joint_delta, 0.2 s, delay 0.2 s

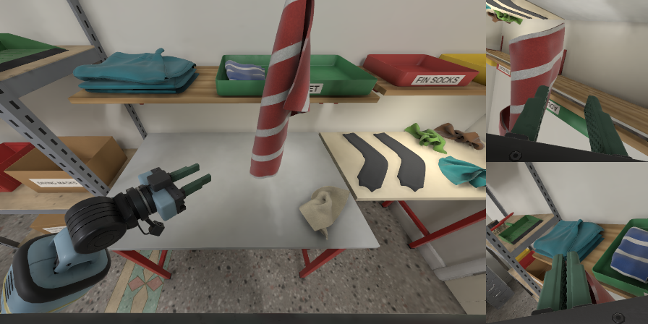R joints 129 44 -54 105 85 -53 -145, 542 -92 1356, 63 76 -17, 72 -65 -22, 3. L joints 37 37 -20 141 40 -46 8, 464 109 985, 70 -69 -18, 70 71 0, 40. Torso joints 394. Base. Head 0 46. Camera 200 0 1299, 70 0 -72, 0 -100 0

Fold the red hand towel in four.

R507520478555374510740503 L502500501501500498501500 T499 B500500500 E500500
